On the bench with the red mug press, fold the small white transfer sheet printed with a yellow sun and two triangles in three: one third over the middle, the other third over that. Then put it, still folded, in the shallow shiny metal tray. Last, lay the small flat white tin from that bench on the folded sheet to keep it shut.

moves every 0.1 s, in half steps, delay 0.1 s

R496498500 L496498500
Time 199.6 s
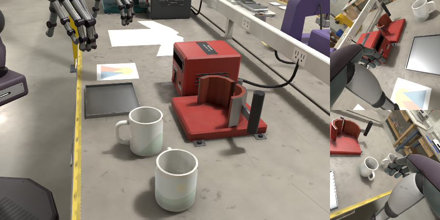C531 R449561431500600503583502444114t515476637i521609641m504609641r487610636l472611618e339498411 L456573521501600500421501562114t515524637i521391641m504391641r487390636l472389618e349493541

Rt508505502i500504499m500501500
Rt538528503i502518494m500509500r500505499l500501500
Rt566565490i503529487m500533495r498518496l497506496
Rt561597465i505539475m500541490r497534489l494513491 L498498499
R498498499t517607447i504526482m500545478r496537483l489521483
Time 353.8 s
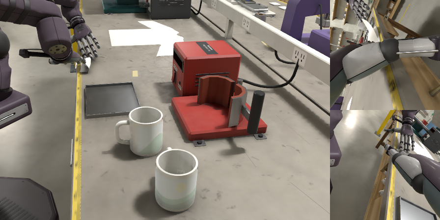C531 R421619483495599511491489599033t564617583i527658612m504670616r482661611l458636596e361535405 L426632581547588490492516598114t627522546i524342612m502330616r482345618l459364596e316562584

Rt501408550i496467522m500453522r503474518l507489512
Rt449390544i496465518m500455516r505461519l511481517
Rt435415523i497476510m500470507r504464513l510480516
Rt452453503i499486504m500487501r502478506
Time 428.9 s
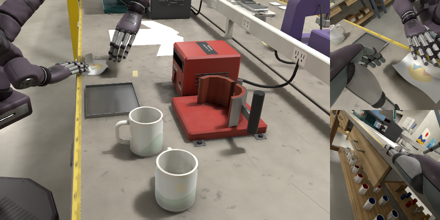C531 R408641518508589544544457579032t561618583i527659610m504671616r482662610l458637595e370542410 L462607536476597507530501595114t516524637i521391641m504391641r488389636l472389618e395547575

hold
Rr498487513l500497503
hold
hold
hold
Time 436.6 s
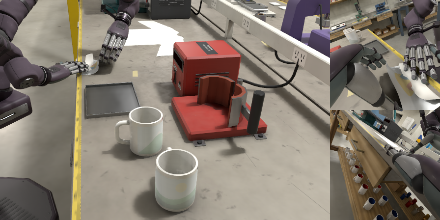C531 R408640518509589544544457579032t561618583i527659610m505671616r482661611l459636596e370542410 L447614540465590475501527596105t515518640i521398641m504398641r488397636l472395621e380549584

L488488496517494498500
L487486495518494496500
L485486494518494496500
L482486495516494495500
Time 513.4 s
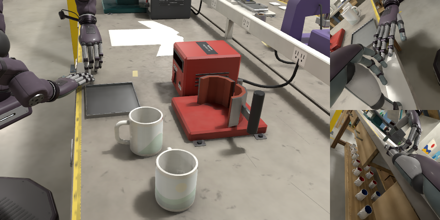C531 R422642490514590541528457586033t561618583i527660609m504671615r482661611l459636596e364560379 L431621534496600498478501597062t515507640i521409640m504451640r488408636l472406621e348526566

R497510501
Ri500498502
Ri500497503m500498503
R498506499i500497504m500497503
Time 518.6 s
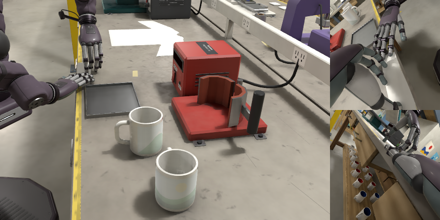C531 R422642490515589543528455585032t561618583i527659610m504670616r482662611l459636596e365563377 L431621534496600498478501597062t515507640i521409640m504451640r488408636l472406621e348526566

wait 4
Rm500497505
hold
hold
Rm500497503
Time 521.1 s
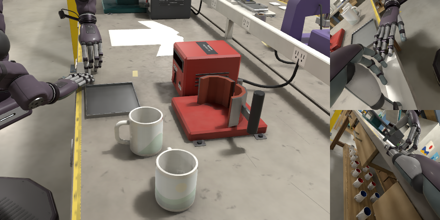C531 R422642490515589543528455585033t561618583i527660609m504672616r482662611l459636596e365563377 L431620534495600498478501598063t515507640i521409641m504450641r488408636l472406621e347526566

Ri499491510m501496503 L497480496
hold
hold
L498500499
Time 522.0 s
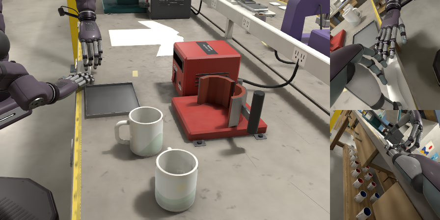C531 R422642490515589543528455585032t561618583i527660610m504670616r482662611l459636596e365563377 L431618534495600498478501598063t515507640i521409641m504450641r488408636l472406621e346526566

Lm500468500
Ri500491509 L496498498501502498500l500505500
L495498497m500486499l500503500
Rm500498503 L493498496500502496500
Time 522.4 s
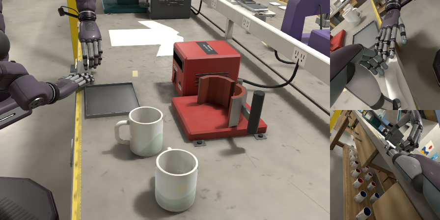C531 R422642491515589543528455585032t561618583i527659610m504670616r482662611l459636596e365563377 L430618534495600498478501598069t515501640i521415641m504419641r488415636l472411621e346526566

L491498495501504494500
L491498495501504494500
L491498495501506494500
L492498494502506496500
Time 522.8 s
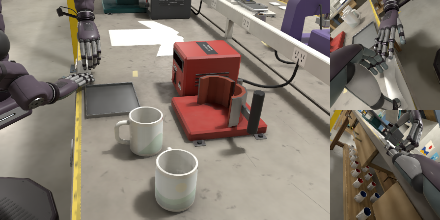C531 R422642491515589543528455585032t561618583i527659610m504671617r482662611l459636596e365563377 L430618534498600498480501598070t515501640i521415641m504415641r488415636l472412621e344527566

L490498493502508496500
L491498491502508496500
Rm500498502 L491498491500510496500
L493498492499510497500
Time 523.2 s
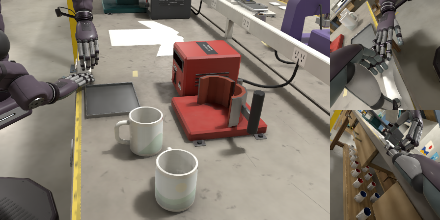C531 R422642491515589543528455585032t561618583i527659610m504671617r482662611l459636596e365563377 L429618533500600499483501599070t515501640i521415641m504415641r488415636l472412621e343528567

hold
L497500494500508500500
hold
L497498496
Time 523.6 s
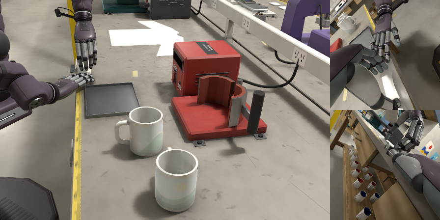C531 R422642491515589543528455585032t561618583i527659610m504671616r482662611l459636596e365563377 L428618532501600499488501599070t515501640i521415641m504415641r488415636l472412621e343528568

hold
L498498499500502500500
hold
hold
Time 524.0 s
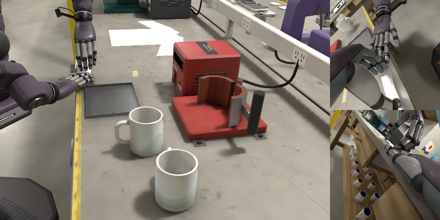C531 R422642491515589543528455585032t561618583i527659610m504671616r482662611l459636596e365563377 L428618531501600499490501599070t515501640i521415641m504415641r488415636l472412621e343528568

hold
Rm499497502 L498500499
L499502497
L499506497
Rm500498502 L499508497
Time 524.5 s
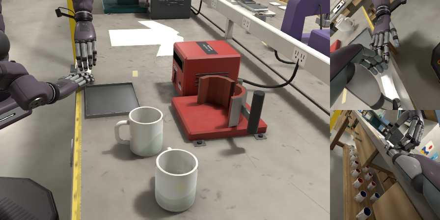C531 R422642491515589543528455585032t561618583i527659610m504670616r482662611l459636596e365563377 L428618531500600499490501600070t515501640i521415641m504415641r488415636l472412621e344528568

L498508499
L498508499
L498508499
Rm500499503
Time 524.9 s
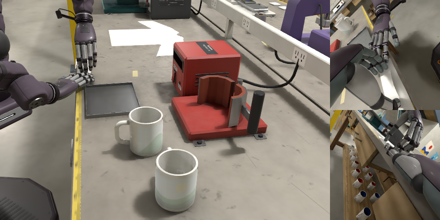C531 R422642491515589543528455585032t561618583i527659610m504670616r482662611l459636596e365563377 L428619531500600499490501600070t515501640i521415641m504415641r488415636l472412621e344528568

hold
Ri500491509
L498500499
Rm500499501
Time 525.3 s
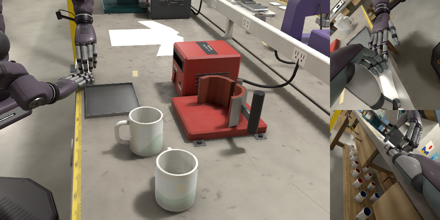C531 R422642491515589543528455585032t561618583i527659610m504671616r482662611l459636596e365563377 L428620531500600499490501600071t515501640i521415641m504415641r488415636l472412621e345528568

Rm500499500
hold
Rm501498502 L498500499
L498502499t499499500
L498504499t499499499
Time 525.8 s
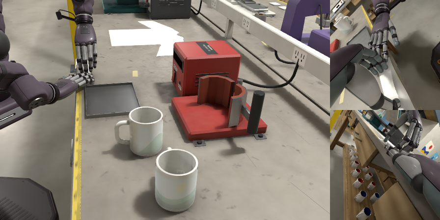C531 R422642491515589543528455585032t561618583i527660609m504671616r482662611l459636596e365563377 L428620531500600499490501600071t515501640i521415641m504415641r488415636l472412621e345528568

L498504499
Rm500498502 L498504499t500498500
L498504499
hold
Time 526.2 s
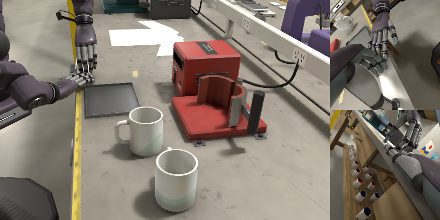C531 R422642491515589543528455585032t561618583i527659610m504671616r482662611l459636596e365563377 L428621531500600499490501600069t514500639i521415641m504416640r488415636l472412621e345528568

Lt501500500
hold
Rm501498502
hold
Ri500491510
Li501500500
Lt501500500
R496502498m500498503 L498504499m501500500
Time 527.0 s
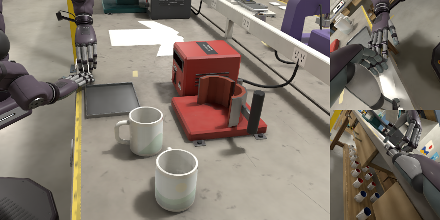C531 R422642490515589543528455585032t561618583i527660610m505671616r482662611l459636596e365563377 L428621531501600499490501600069t515500639i521416640m504416640r488415636l472412621e345528568

R498494499 L498506499
R496490498
R497486496
R494484486i500492507m500499500 Lt501500501m500500501
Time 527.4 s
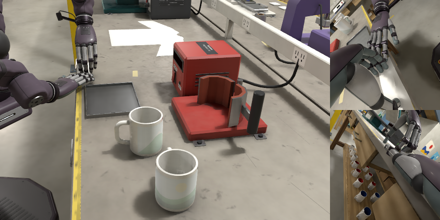C531 R422641490514590542528455585030t561618583i527657612m504669619r482662611l459636596e364562378 L429621531501600499490501599070t515500639i522416640m505416640r488415636l472412621e345528568

R491482475i500493505
R486476461i500495503m500502498 Li499500501m499499501
R482470452i500499501m500503497
R480464444i500505496
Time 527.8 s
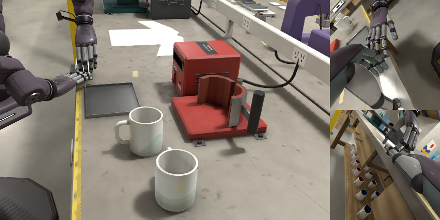C531 R420638487514590541528457586027t561618583i527651617m504669618r482662611l459636596e362560376 L429621531501600499490501600069t515501640i521416641m504416640r488415636l472412621e345528568

R479464441i500507494
R484472453i500506494
R488484471 L497506501t501500499
hold
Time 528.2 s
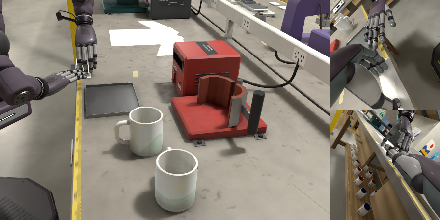C531 R418633479514590540528457586031t561618583i527658611m504670616r482662611l459636596e354560369 L429621531501600499490501600069t515501640i521416641m504416641r488415636l472412621e345528568

hold
Lm500498500
hold
Lt500497500i500503500m500502500r500503500l500503500
Lt500495501r500507500l500506500
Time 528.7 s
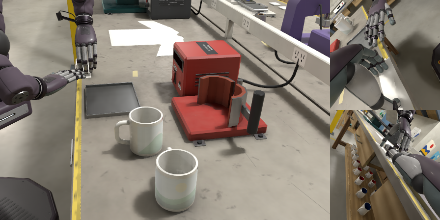C531 R417633478514590540528457586032t561618583i527659610m504670616r482662611l459636596e352561367 L428621531501600498490502600070t515500639i521416641m504415641r488415636l472413621e345528568

Lt500489500i500506499m500504499
Lt500484500i500509499m500506499l500504500
Lt500483500i500509499
Li500508500m500505500r499503500l500503500
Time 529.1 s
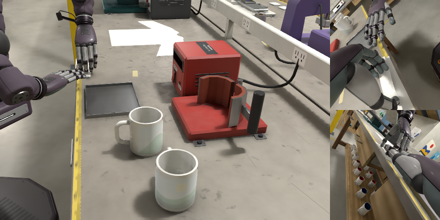C531 R417633478514590540528457586032t561618583i527659610m504670616r482662611l459636596e352561367 L429621531501600499490501600058t515494640i521420640m504421640r488422636l472419621e345528568

Lt501492500i500506500r499504500l500503500
Lt501496500i500505500r500504500l500504500
Lt500498500r500503500l500504500
Lt500499500r500503500
Lt500499500i500504500l500502500
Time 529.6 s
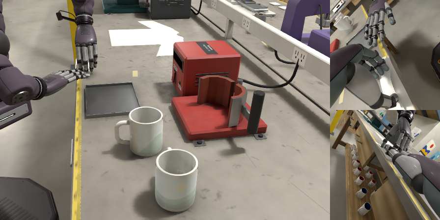C531 R417633478514590540528457586032t561618583i527659610m504670616r482662611l459636596e352561367 L429621531501600499490501599054t515492640i521422640m504424640r487427636l472425621e345528568

Lm500501501r500502500
Lt501500500l500501500
Li500503500
Lt501500500i500502500m500499500r500498500l500499500
Lt500501500i500501500r500495500l500495500
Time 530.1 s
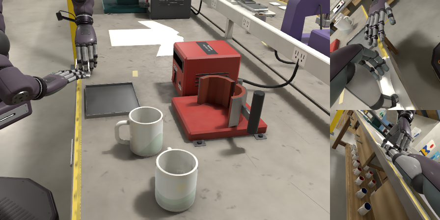C531 R417633478514590540528457586032t561618583i527659610m504670616r482662611l459636596e352561367 L429621531501600499490501599054t515492640i521422640m504424640r487428636l472426621e345528568

Lt500502500i499500500m500498500r500493500l500493500
Lm500498500
L497508501t500503500m500497500r500497500
L497506501
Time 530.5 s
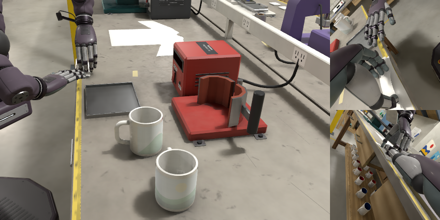C531 R417633478514590540528457586032t561618583i527659610m504670616r482662611l459636596e352561367 L429621531501600499490501600056t514493639i521422640m504422640r487421636l472419621e345528568

hold
Lm500498501
Lt501503501i500500501
hold
hold
Lt501504500
Li500499500
hold
L497504501m500499500
hold
hold
Lt502504500m500500501
hold
Li501499500
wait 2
L498498499t500502499
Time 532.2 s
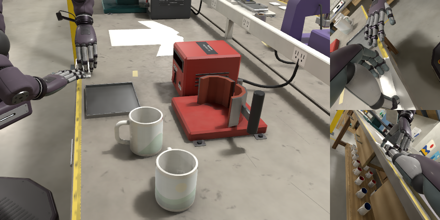C531 R417633478514590540528457586032t561618583i527659610m504670616r482662611l459636596e352561367 L429621531501600499490501600058t516495640i522422641m504422641r487421636l472419621e345528568

hold
Li499500500m500498500
Lt500499500
Lt499512501i499488500m500485500r500488500l500488500
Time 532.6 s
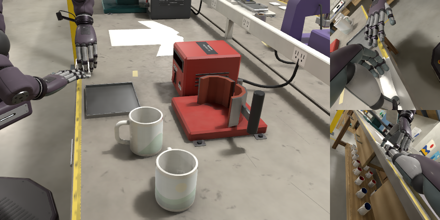C531 R417633478514590540528457586032t561618583i527659610m504670616r482662611l459636596e352561367 L429621531500600499490501600060t516497639i521421640m504421640r487421636l472419621e345528568

Lt499522500i500477500m500470499r501481501l500476500
Lt500519500i500479500m500469498r500481500l500481500
Lm500477498r500487499
Lt500503500m500496499l500498499
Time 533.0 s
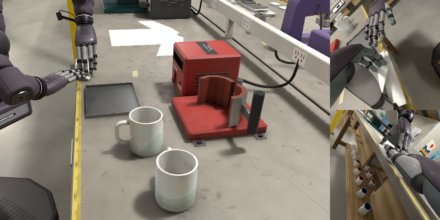C531 R417633478514590540528457586032t561618583i527659610m504670616r482662611l459636596e352561367 L429621531500600499490501600107t515517639i521399641m504391639r488402637l472397621e345528568

Lm500507501
Lm500510502r500499500
Lm500507501
hold
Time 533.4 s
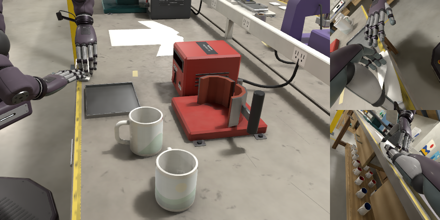C531 R417633478514590540528457586032t561618583i527659610m504670616r482662611l459636596e352561367 L429621531500600499490501600107t515519639i521398641m504396640r487397636l472395621e346528568

Lm500502500
hold
hold
Lm500501500
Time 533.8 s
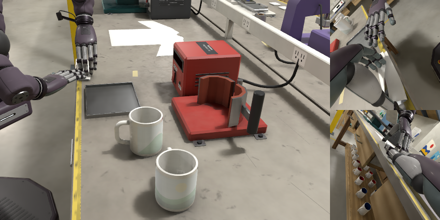C531 R417633478514590540528457586032t561618583i527659610m504670616r482662611l459636596e352561367 L429621531500600499490501600106t515519639i521398641m504398640r487397636l472395621e346528568

hold
hold
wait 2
L497502501m500500501
L497504501
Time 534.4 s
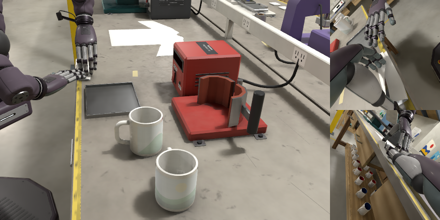C531 R417633478514590540528457586032t561618583i527659610m504670616r482662611l459636596e352561367 L429621531500600499490501600106t515519639i521398641m504398640r487397636l472395621e346528568

L497506501
L495506504
L495504509
L495502513
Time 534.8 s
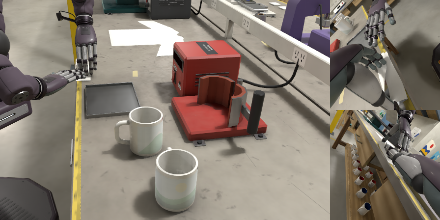C531 R417633478514590540528457586032t561618583i527659610m504670616r482662611l459636596e352561367 L429621531501600498490502599107t515519639i521398641m504397640r487397636l472395621e345528568

L495502518m500502501
L493502521
L492502523m500503501
L492502523
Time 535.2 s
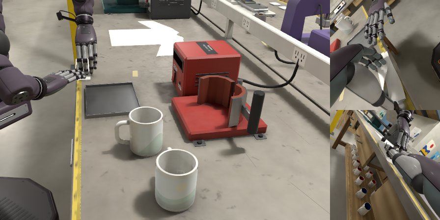C531 R417633478514590540528457586032t561618583i527659610m504670616r482662611l459636596e352561367 L428621534501600498490502599107t515519639i521398641m504396640r487397636l472395621e344529569

L494502520m500504501
L495502513
L495502509
hold
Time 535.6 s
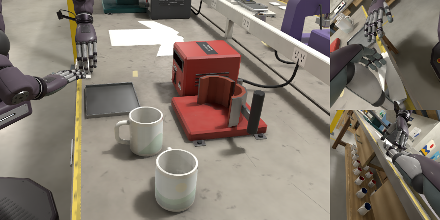C531 R417633478514590540528457586032t561618583i527659610m504670616r482662611l459636596e352561367 L428621536501600498490502599106t515519639i521398641m504397641r487397636l472395621e343529569

hold
Lm500504500
L497502501
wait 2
R501500503 Lm500501501
R504502509
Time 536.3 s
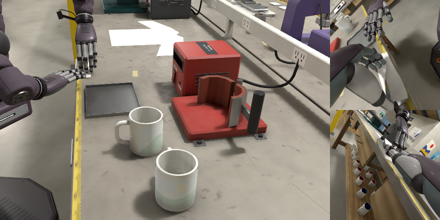C531 R417633478514590540528457586032t561618583i527659610m504670616r482662611l459636596e352561367 L428621537501600498490502599105t515519639i521398641m504399640r487397636l472395621e343529569

R508504515
R509506521
R512510524501500498500 Lm499500501
R512512529
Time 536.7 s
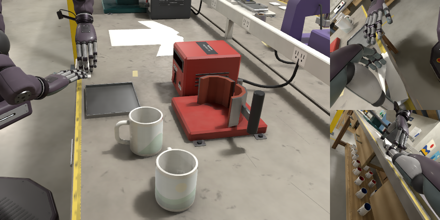C531 R419634480514591540528457586032t561618583i527659610m504670616r482662611l459636596e354560369 L428621537501600498490502599105t515519639i521398641m504399640r487397636l472395621e343529569

R513514532
R512514533
R514514534 Lm500500501
R510518532
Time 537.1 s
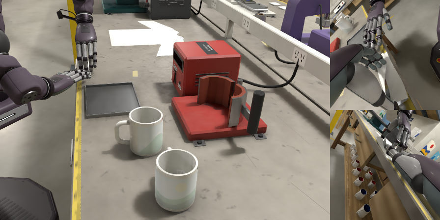C531 R421636485514590541528457586032t561618583i527659610m504670616r482662611l459636596e360560374 L428621537501600498490502599106t515519639i521398641m504399640r487397636l472395621e343529569

R507520529 Lm500499501
R503522520
R502518513
R500514509
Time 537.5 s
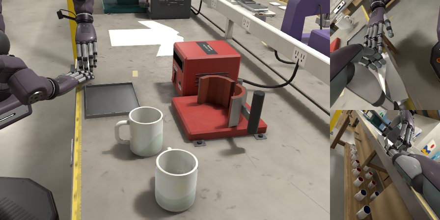C531 R422639489514590541528457586032t561618583i527659610m504670616r482662611l459636596e364560378 L428621537501600498490502599106t515519639i521398641m504398641r487397636l472395621e343529569

R498510504
hold
hold
Lm499499501
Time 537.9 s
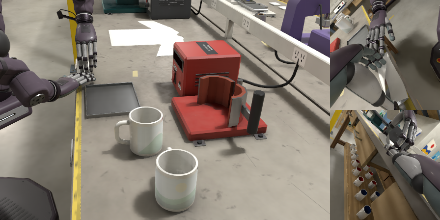C531 R423641490514590541528457586032t561618583i527659610m504670616r482662611l459636596e364561378 L428621537501600498490502599106t515519639i521398641m504398641r487397636l472395621e343529569

R498498499 Lm499498501
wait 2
R498502499
R498506499 Lm500499500
R498508499
R498510499
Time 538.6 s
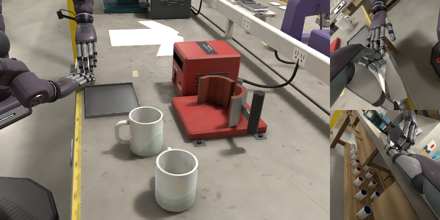C531 R423641490514590541528457586032t561618583i527660609m504671616r482662611l459636596e364561378 L428621537501600498490502599106t515519639i521398641m504398641r487397636l472395621e343530569

R498512499 L496500498
hold
L496502498m500498501
Ri500497504m499498503
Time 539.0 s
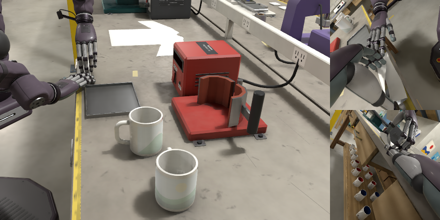C531 R423642490515590542528456585034t561618583i527661607m505672614r482662611l459636596e365563378 L428621537501600498490502599106t515519639i521398641m504398640r487397636l472395621e343529569

Rm499497504 Lm501498501
Ri500496505
Rm499496504
Ri500495505m499496505
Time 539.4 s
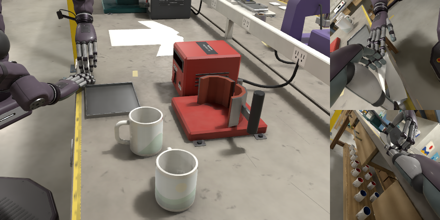C531 R423642490515589543527455585034t561618583i527661608m504672614r482662611l459636596e365564377 L428621537501600498490502599106t515519639i521398641m504398641r487397636l472395621e343529569

Ri500495506
Rm500496505 L497500501500500500500
R498508499i500495506 L496498503496500500500
Rm499495505 L495494504491500500500
Ri500494506 L495490506488500498500m500499500
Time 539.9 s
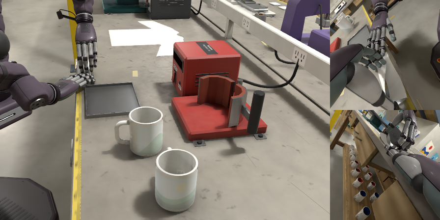C531 R423642490515589543527455585033t561618583i527661608m504672615r482662611l459636596e365564377 L427621537501600497490503599107t515519639i521398641m504397641r487397636l472395621e343530570

L492484511481500497500m500501499
Ri499494507m500495506 L490482515478498495500
Ri499494507m500494506 L487482520473498495500
Ri499493508 L486484522473496495500
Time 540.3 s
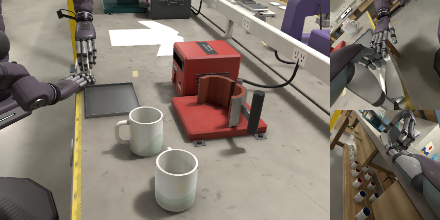C531 R423643490515589543527454585033t561618583i527661608m504672615r482662611l459636596e365564377 L427619539503599487489513599106t515519639i521398641m504397640r487397636l472395621e339535574

L486484527471496494500
Rm500494506 L484486526473496495500
Ri499492508 L484488521476498494500
L484490518478498495500
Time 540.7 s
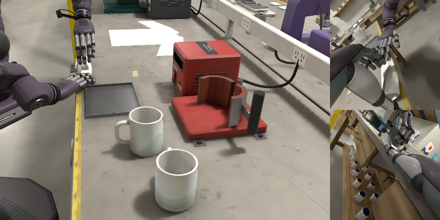C531 R423642490515589543527454585033t561618583i527660609m504671615r482662611l459636596e365564377 L425617542506596473488527595106t515519639i521398641m504397640r487397636l472395621e334542579

Rm500494507 L486492513482498495500
L489492512486498497500
Ri499492508 L492494507
hold
